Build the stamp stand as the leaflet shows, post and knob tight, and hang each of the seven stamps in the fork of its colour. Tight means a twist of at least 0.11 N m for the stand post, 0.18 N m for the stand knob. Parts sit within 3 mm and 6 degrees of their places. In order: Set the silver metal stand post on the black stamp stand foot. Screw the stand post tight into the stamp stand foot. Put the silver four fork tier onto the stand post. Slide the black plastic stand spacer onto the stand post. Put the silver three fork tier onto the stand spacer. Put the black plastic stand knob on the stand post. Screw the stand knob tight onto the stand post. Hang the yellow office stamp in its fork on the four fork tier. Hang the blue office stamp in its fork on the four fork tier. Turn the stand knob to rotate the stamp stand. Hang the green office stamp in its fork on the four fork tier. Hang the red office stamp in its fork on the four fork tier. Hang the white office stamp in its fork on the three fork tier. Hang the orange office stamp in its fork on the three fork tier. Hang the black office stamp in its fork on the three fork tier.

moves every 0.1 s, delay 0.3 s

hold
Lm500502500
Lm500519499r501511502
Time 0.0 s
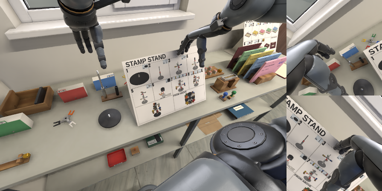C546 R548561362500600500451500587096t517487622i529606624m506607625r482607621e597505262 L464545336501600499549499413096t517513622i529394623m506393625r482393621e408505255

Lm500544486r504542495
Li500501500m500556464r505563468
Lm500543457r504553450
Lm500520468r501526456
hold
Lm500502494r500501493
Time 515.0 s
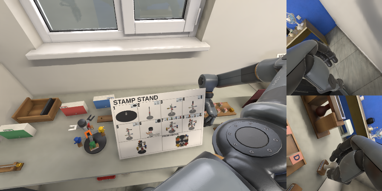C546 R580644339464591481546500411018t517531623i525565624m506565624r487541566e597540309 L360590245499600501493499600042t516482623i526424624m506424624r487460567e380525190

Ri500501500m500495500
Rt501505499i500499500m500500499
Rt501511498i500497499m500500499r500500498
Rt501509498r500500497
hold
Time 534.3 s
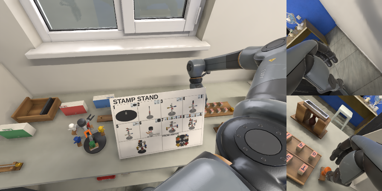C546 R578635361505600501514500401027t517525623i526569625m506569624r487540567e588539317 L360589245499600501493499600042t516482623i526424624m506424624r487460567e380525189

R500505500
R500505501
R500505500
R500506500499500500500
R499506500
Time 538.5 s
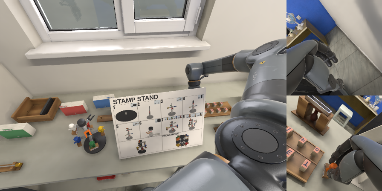C546 R578640361505600500514500401012t516531623i525559624m506560624r487542557e586542319 L360589245499600501493499600042t516482623i526424624m506424624r487460567e380525189

R500460509500500501500t502509498i500495499
R497460509t502510498e501488497
R493459509499500501500
R488459508499499502500
R485463507500498502500
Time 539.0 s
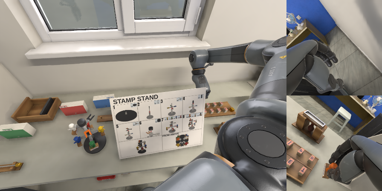C546 R579621364505600501514500401012t516531623i525559625m506560624r486543557e590536315 L360589245499600501493499600042t516482623i526424624m506424624r487460567e380525189

R483468505
R479474503499499501500
R475478501499498502500
R469482499
R464484498500498501500
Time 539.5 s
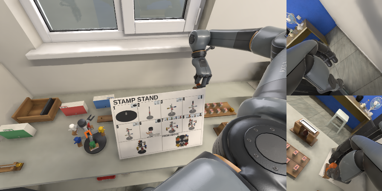C546 R572601368502600501516501401012t517531624i525559625m506560624r486543556e589532314 L360590245499600501493499600042t516482623i526424624m506424624r487460567e380525190

R460485496
R457485495499498502500e486494509
R456486494499498502500
R457488493500498501500
R458489492500498501500
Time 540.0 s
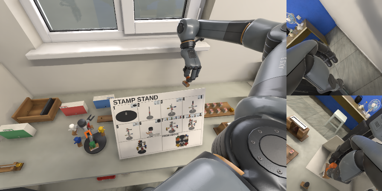C546 R554591368500600500519500402012t517531624i525559625m506560624r486543556e585530317 L360590245499600501493499600042t516482623i526424624m506424624r487460567e380525190

R458489492500498502500
R460489491500498502500
R461490489500496501500e481494508
R461490489499496500500
R460490489500496500500
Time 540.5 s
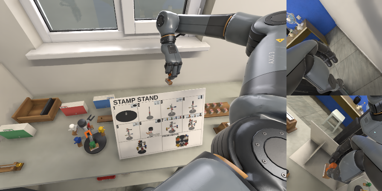C546 R530584364497600500523500403012t517531624i525559625m506560624r486543556e576528323 L360590245499600501493499600042t516482623i526424624m506424624r487460567e380525190

R460491489500496501500
R461492489500495501500
R462492490500495500500t500509497
R461492490500496500500
R460494490500495500500e468496505
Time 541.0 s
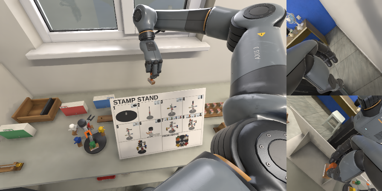C546 R508578358497600499530500405012t517531624i525559625m506560624r486543556e564525328 L360590245499600501493499600042t516482623i526424624m506424624r487460567e380525190

R460495490500494500500t501507498m500496499
R459495488500492500500t501506498i500496498m500497499
R458496485501490500500t501506499r500499501
R459496484501490500500i500496499
R461497483501490500500e462496494
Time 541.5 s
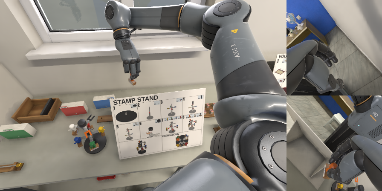C546 R486575353497600499540500408012t516531623i525559625m506560624r486543556e547524331 L360590245499600501493499600042t516482623i526424624m506424624r487460567e380525190

R465498482501489500500e464492490
R470498481501488500500e468490489
R476499478501486500500
R479501474501483499500e477492489
R482502470501483499500
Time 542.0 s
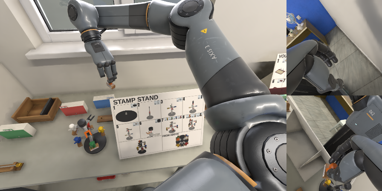C546 R464573344499600499557500418012t516531624i525559625m506560624r487542557e526522329 L360590245499600501493499600042t516482623i526424624m506424624r487460567e380525189

R484502468501483500500e483488487
R489503468501483500500e486485486
R493504469501483499500
R497505471501483499500t501508498
R499507473501482500500t501509498m500496499e493487489
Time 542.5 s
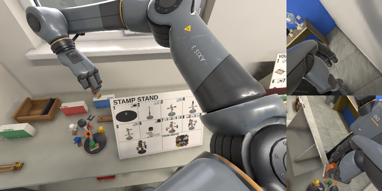C546 R454573331500600500577500436012t516531624i525558625m506560624r487542557e513518323 L360590245499600501493499600042t516482623i526424624m506424624r487460567e380525189

R500509474501483500500t501510497i500495498r500501499e493484486
R501511473501483500500m500496498
R501513474501483500500
R501515477501483500500
R501516481501483499500
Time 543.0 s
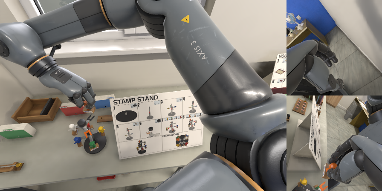C546 R450577314500600503595501468011t516531623i525559625m506560625r486542557e508511316 L360590245499600501493499600042t516482623i526424624m506424624r487460567e380525189

R500517484501483499500
R500520485501483500500
R500523487500483500500
R500526490500483500500e489505495
R499528493500483500500
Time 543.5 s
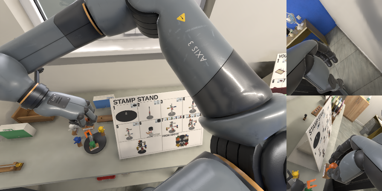C546 R451584303500600505600500498011t516532623i525558625m506560624r486543556e504510313 L360590245499600501493499600042t516482623i526424624m506424624r487460567e380525189

R498527497500486500500
R496524500500489500500
R495519503500492500500
R496514505500495500500
R498507504
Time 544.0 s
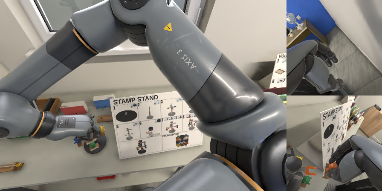C546 R450600298498600506595500532011t516532623i525558625m506560624r486543556e498513311 L360590245499600501493499600042t516482623i526424624m506424624r487460567e380525190

hold
hold
hold
hold
R499500501
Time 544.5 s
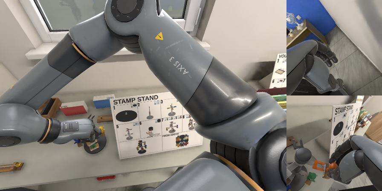C546 R448606299498600506592500540011t516532623i525558625m506560624r486543556e495517311 L360590245499600501493499600042t516482623i526424624m506424624r487460567e380525189

R499500502
R498500503
R498500504
R497501504500501500500
R497501504
R497500504
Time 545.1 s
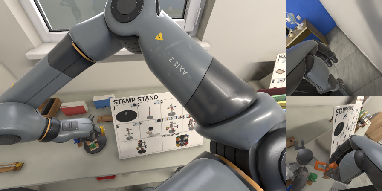C546 R447606300498600506592500539011t516532623i525558625m506560624r486543556e495517311 L360590245499600501493499600042t516482623i526424624m506424624r487460567e380525190

R496500504
R497500503
R498500503
R498499503
hold
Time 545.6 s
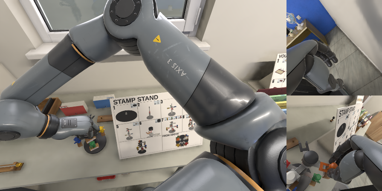C546 R446607302498600506592499539011t516532623i525558625m506560624r486543556e495518311 L360590245499600501493499600042t516482623i526424624m506424624r487460567e380525190

hold
R500500500
hold
R499500501
hold
R499501502
R498501503
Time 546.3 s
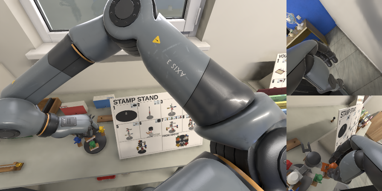C546 R445607303498600506592500539011t516532623i525558625m506560624r486543556e495518311 L360590245499600501493499600042t516482623i526424624m506424624r487460567e380525190

R497500503
R497500503
R498500503
R499500502
R499500501t502509498
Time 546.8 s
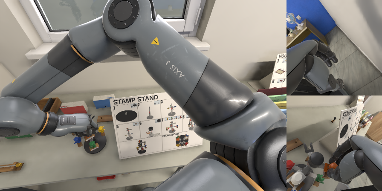C546 R444607305498600506592500539011t516532623i525558625m506560624r486543556e494519311 L360590245499600501493499600042t516482623i526424624m506424624r487460567e380525190

hold
hold
Rt501508498i500496499
Rt500503499i500498499m500498499
Rt500499500i500501500m500501500
